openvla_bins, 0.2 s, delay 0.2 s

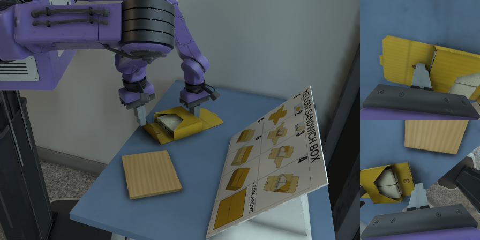R -123 1 967, 6 81 59, -82 38 -43, 0. L 53 -5 1105, 2 83 56, -82 34 -46, 0. Base. Camera 592, 5 -85 -53

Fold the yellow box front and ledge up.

131 139 138 130 129 125 0 128 128 128 128 128 128 0 128 128 128
